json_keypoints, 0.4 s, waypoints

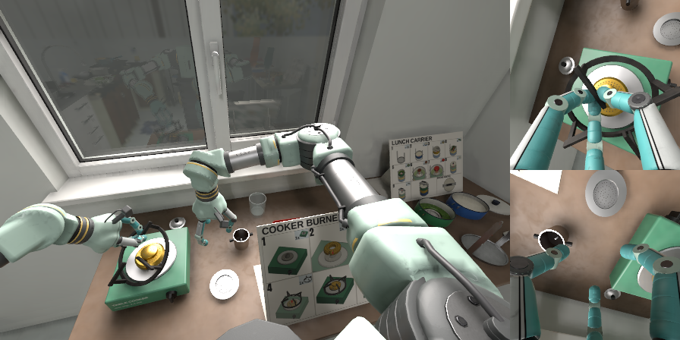R 515 -178 168, 0 0 -100, 49 87 0, 75, tips 0 -46 146, 39 23 147, -40 22 146. L 604 15 186, 20 -58 -79, -94 -35 1, 0, tips 0 11 146, 4 -4 145, -6 -4 145. Base. Head -34 35. Camera 101 -50 698, 67 -46 -58, -56 -83 0
{"right": {"points": [514.9, -178.4, 287.7, 492.2, -219.6, 167.5, 538.5, -136.7, 167.9], "thumb": [0.0, -45.5, 146.4], "index": [39.3, 22.6, 146.8], "middle": [-39.6, 22.3, 146.2]}, "left": {"points": [579.4, 84.6, 280.5, 594.3, 11.8, 185.7, 613.1, 18.8, 185.4], "thumb": [0.0, 11.4, 145.8], "index": [3.7, -4.3, 144.8], "middle": [-5.9, -4.0, 144.8]}, "base": [0.0, 0.0, 0.000], "head": [-0.599, 0.619]}

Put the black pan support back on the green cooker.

{"right": {"points": [514.7, -178.8, 287.7, 492.1, -220.0, 167.6, 538.4, -137.2, 167.9], "thumb": [0.0, -45.4, 146.4], "index": [39.5, 23.0, 147.1], "middle": [-39.7, 22.1, 146.2]}, "left": {"points": [610.2, 20.5, 264.1, 597.1, -25.4, 151.0, 644.8, -6.8, 149.5], "thumb": [0.0, -15.3, 128.0], "index": [-24.5, 13.7, 116.5], "middle": [23.4, 13.9, 117.3]}, "base": [-0.1, 0.0, 0.000], "head": [-0.597, 0.619]}
